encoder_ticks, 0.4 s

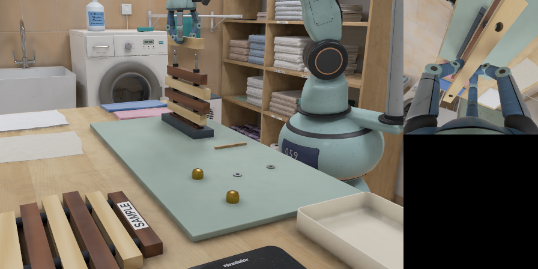R joints 40 5 96 3 76 -31, 320 -265 293, -6 1 -100, 98 -17 -6, 15, tips 0 -22 147, 6 10 141, -6 10 141. Torso joints 280. Base. Camera 1039 795 363, -58 -77 -28, -80 60 1
2504,2101,3141,2085,2917,1697,15,0,-22,147,6,10,141,-6,10,141,280,0,0,2048

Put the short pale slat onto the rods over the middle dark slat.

2504,2105,3148,2084,2909,1697,0,0,-4,139,1,1,137,-1,1,137,280,0,0,2048
